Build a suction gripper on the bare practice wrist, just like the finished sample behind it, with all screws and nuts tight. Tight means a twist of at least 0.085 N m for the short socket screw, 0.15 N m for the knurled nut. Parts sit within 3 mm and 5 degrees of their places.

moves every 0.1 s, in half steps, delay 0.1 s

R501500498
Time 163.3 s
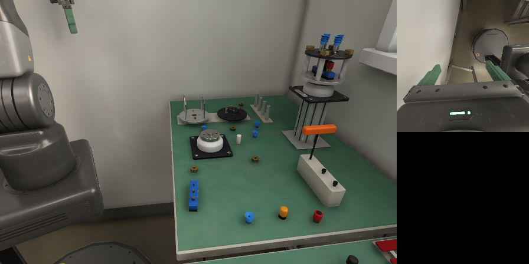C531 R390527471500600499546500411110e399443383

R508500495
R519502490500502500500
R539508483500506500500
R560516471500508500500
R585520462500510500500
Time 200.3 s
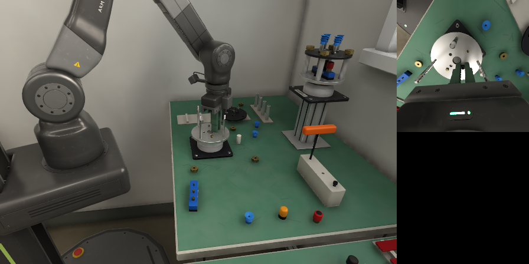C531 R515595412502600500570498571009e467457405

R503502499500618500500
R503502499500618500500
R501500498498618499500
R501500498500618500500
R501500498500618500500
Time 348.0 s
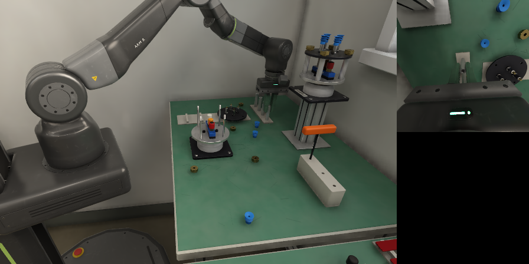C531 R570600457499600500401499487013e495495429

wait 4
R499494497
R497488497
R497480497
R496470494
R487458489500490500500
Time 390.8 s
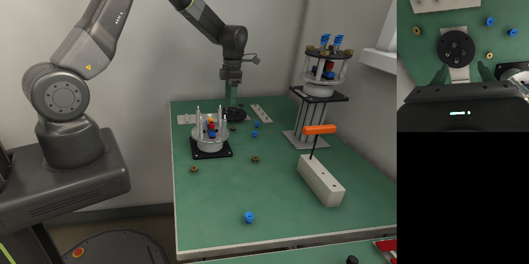C531 R534593464500600499512499401071e474474432

R508522512
R501512503
R499506497
R499504497
hold
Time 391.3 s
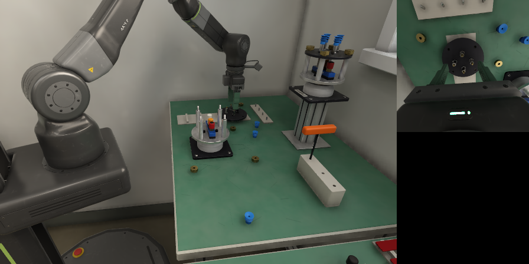C531 R536598467500600499512499401071e476477434

hold
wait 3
R498504499
R498510499
R497520497
R497526497
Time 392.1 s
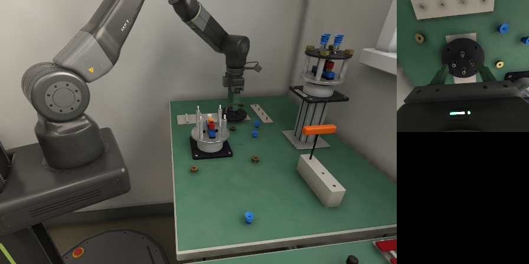C531 R536600467500600499512499401071e477478434

R499524497
R499516497500500500460
R499508497500500500460
R499502497500500500460
hold
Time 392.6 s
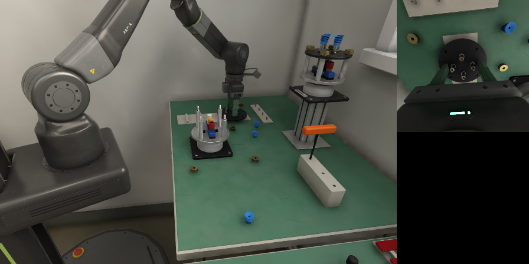C531 R536605467500600499512499401070e478481436

R501498498502500501460
R500498500500500500490
R498498499500500500490
R498498499500500500490
hold
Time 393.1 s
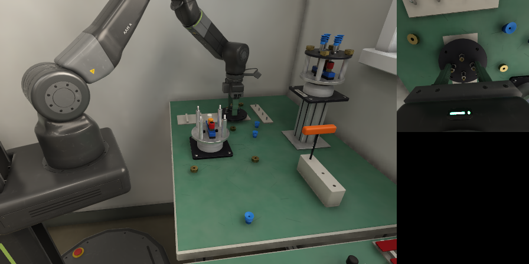C531 R536605467500600499512499401057e478481436

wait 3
R499486497
R498472495
R495452485
R491434473
R484420458
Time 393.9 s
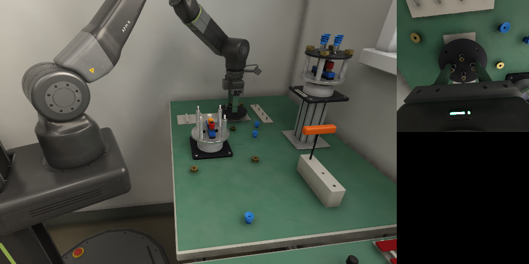C531 R535598465500600499512499401057e475474431

R477416442
R473418430
R470422420
R467424413500502500500
R463428405
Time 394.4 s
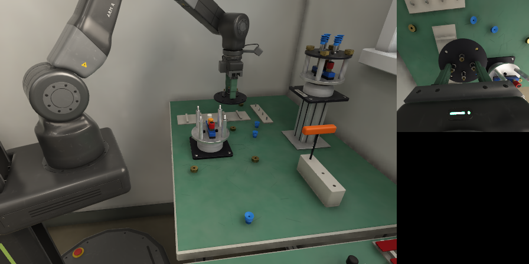C531 R529577447500600500512500401057e462457414

R462440402
R464454403
R465476405
R466498414
R475516443500502500500
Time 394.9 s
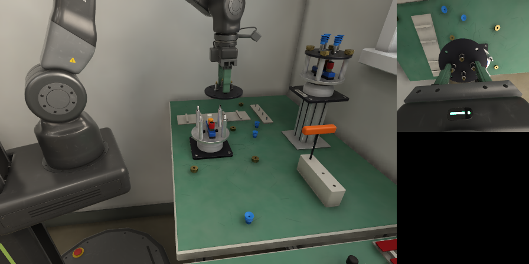C531 R519565421500600500511500401057e450448398

R485524471
R495520490
R499512497
R500506500
hold
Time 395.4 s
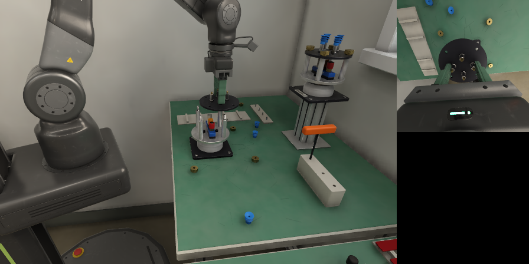C531 R517570415500600500511500401057e451448398

R498500499
hold
hold
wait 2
R496498499
R491498495
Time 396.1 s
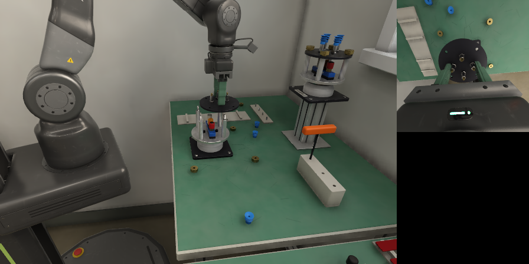C531 R517571415500600500511500401057e452448398

R485500488
R479502483
R475504482
R476504484
R483502489498500499500
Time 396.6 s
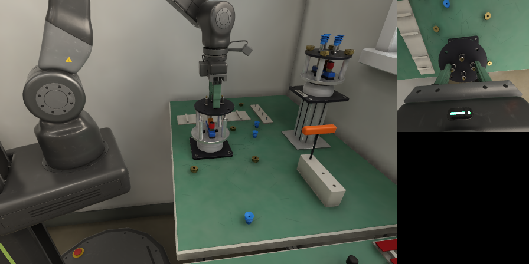C531 R512572411500600500511500401057e449447396

R489500494
R493502495
R496502499
R498502499
R498502499
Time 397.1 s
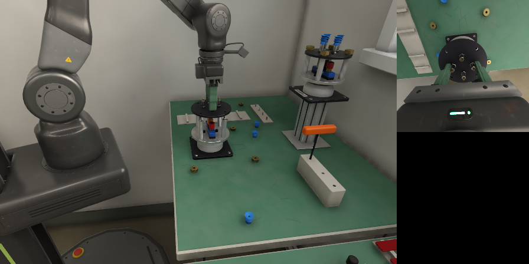C531 R510573411500600499510499401057e448447396

R498502499
R500502500
R500502500
R500500500
R500502500
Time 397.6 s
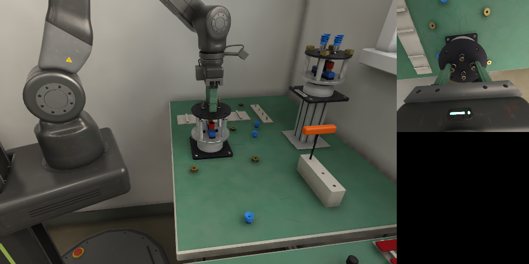C531 R510574411500600499510499401057e449447396

R500504500
hold
hold
hold
R501504498
R501508498
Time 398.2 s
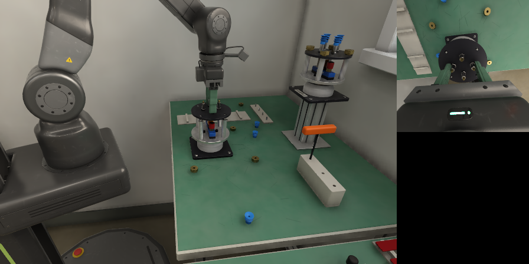C531 R510575411500600499510499401057e450448397

R501508498
R501506498
R500504496
hold
R501502498
R499502502
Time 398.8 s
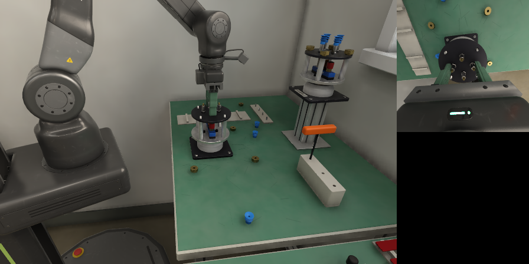C531 R510577410500600499511499401057e451448397

R497504501
R496504499
R499506497
R503506499
R503508499
R500510500500500500514
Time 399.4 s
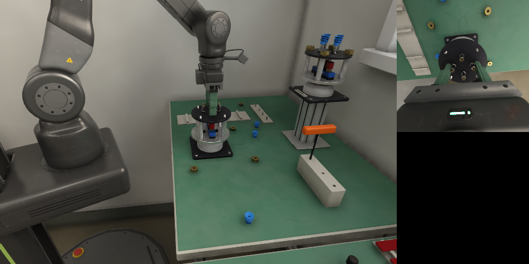C531 R510577410500600499511499401057e452448397

R498510499500500500510
R498508499
hold
hold
hold
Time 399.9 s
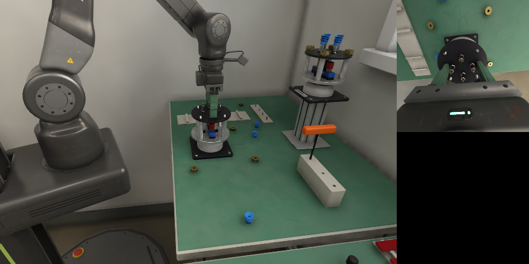C531 R510578410500600499511499401067e452448398

hold
hold
R498496499
R500492500500500500460
R500494500500500500460
R498498499500500500460
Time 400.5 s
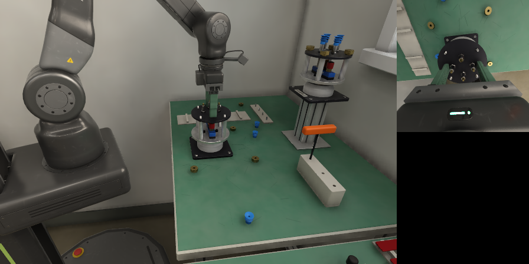C531 R510577411500600499511499401067e452448397

hold
R498500499500500500490
R498500499500500500490
R498498499500500500490
R501498498500500500490
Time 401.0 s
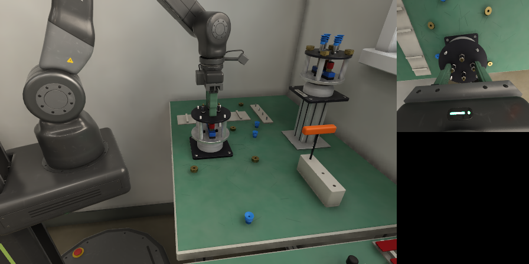C531 R510577411500600499511499401057e452448398

R503500497
R501500498
R499498502
R496498500
R493498497
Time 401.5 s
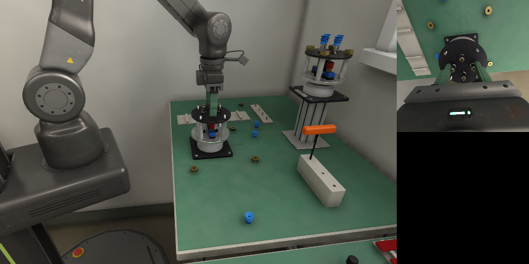C531 R510578411500600499511499401057e452448398

R493498495
R496500494
R498500495
R501500496
R501500498
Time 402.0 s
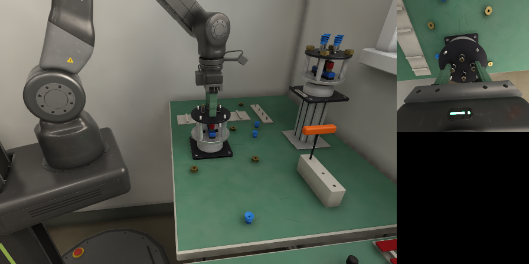C531 R510578410500600500511500401057e452448398

R498500499500500500514
R498500499500500500510
hold
R499498497
hold
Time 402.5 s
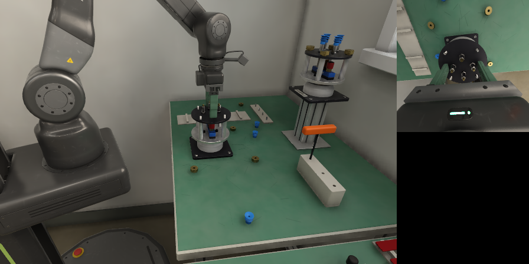C531 R510578410500600500511500401067e452448397

R498498499
hold
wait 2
R498488499
R496472499500498500500
R496448494500492500500
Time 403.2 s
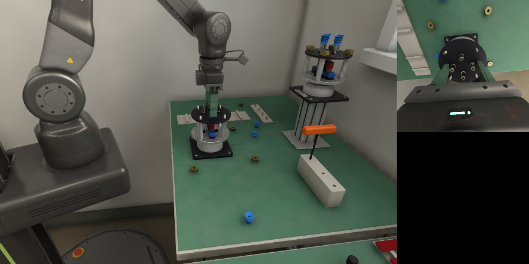C531 R510576410500600500511500401067e450447396

R495434485500480500467
R483454459500452500500
R470488437500424500500
R467520430500414500500
R469540428498412499500
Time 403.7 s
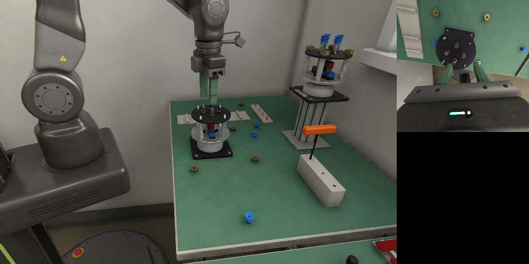C531 R506567400500600500552500415034e440444388

R474554428498412499500
R479564432500416500500
R482578440499426502500
R482590451498440499500
R487596467498462499500
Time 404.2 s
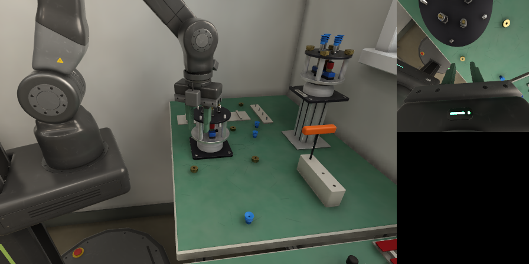C531 R500585382500600500596500474034e455448387

R491594484498482499500
R495578496
R497554501
R497530501
R496514499
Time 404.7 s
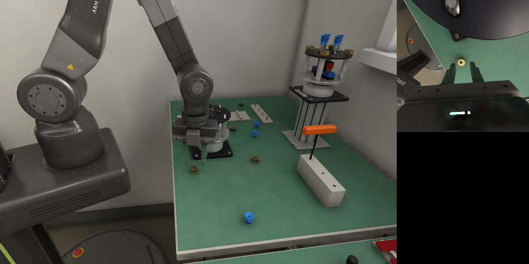C531 R499605379500600500599500486034e475458391

R496504499
hold
R497500501
hold
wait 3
R496504500
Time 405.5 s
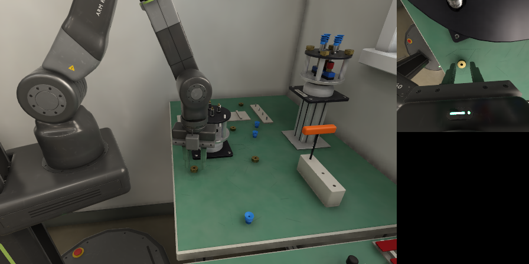C531 R498607379500600500599500486034e476459391

R493510502
R495514502
R497516501500500500466
R497512501
R497506501
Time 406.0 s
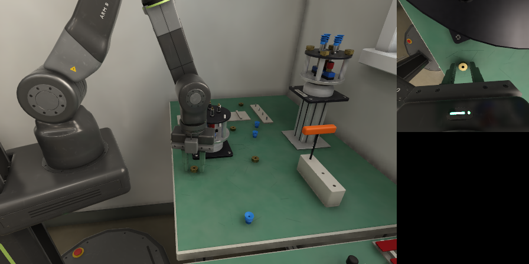C531 R497610379500600500599500486022e480462392

hold
hold
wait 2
R498488499
R498472499
R497448501500498500500
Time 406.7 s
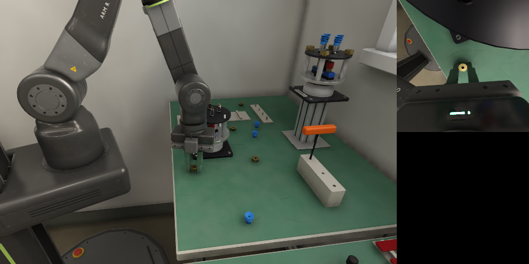C531 R497608379500600500599500486019e477460392

R497426501500496500500
R502406505500484500500
R507396509500470500500
R517400517500448500500
R529412526500428500500
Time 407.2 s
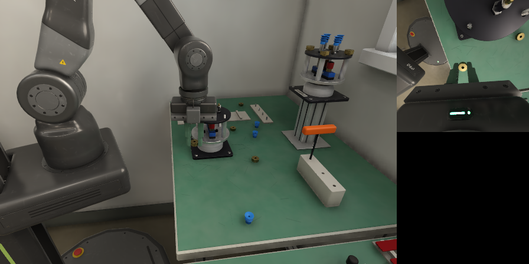C531 R499583382501600500600499510019e450446387

R538432536500416500500
R543448544500412500500
R542460546500410500500
R541470544500408500500
R539478543502408501500
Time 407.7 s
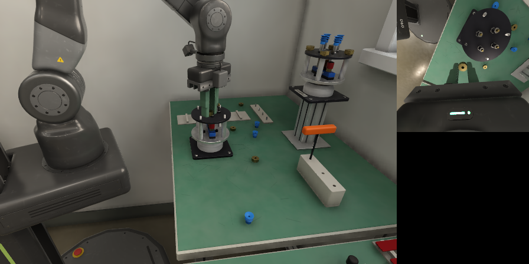C531 R510569393501600500559500581019e445445388

R539486543502408501500
R539498538500414500500
R534512530500424500500
R522524521501448498500
R510530514501470498500
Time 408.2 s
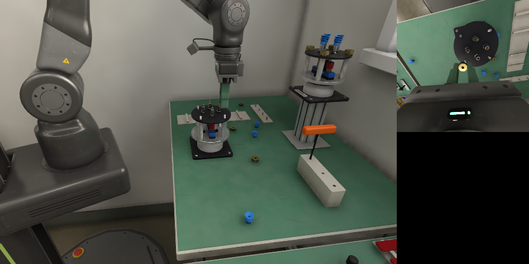C531 R520570402500600500491500600019e453448393

R503524508
R501514503500496500500
R496506499
R496504499
hold
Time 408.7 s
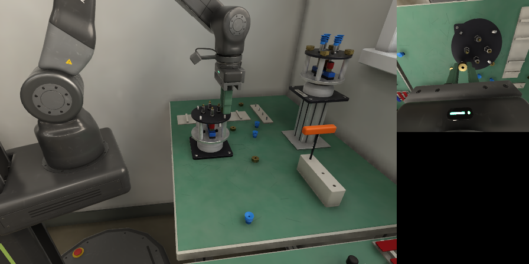C531 R520575403500600500485500599019e457449395

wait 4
R498500499
R501502498
R501504498
R501502498
R499502497
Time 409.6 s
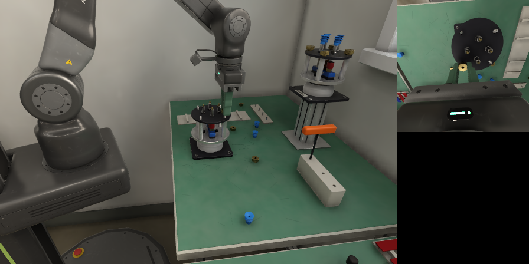C531 R521576403500600500485500599019e457450395

R498504499
R496504500
hold
R496504499
R498504499
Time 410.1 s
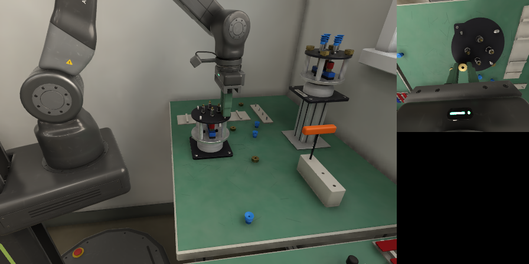C531 R520576403500600500485500599019e458450395

R498504499
R498504499
R498504499
hold
hold
